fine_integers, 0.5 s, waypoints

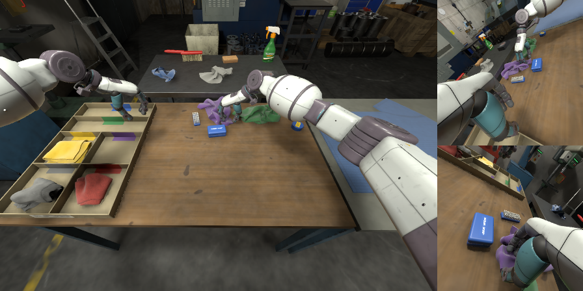R 874 -56 827, 0 1 -100, 32 95 1, 37, tips 22 30 153, 30 87 154, 6 87 154. L 737 341 975, 0 0 -100, -70 71 0, 35, tips 22 -31 153, 29 -86 154, 6 -86 154. Base. Head 0 50. Camera 203 0 1411, 64 0 -77, 0 -100 0
87414,-5586,82749,5030,30993,89,3656,2162,2971,15277,3000,8673,15439,585,8660,15412,73683,34053,97494,-11943,29037,-15,3465,2196,-3053,15316,2945,-8553,15440,577,-8563,15412,0,0,0,9,8794

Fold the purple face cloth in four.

87465,-5597,82420,5028,30979,-54,2845,2170,3433,15213,2993,8267,15373,590,8422,15350,73728,34050,97460,-11945,29041,-11,3510,2181,-3068,15315,2949,-8492,15513,579,-8556,15416,1,0,-1,-12,8781
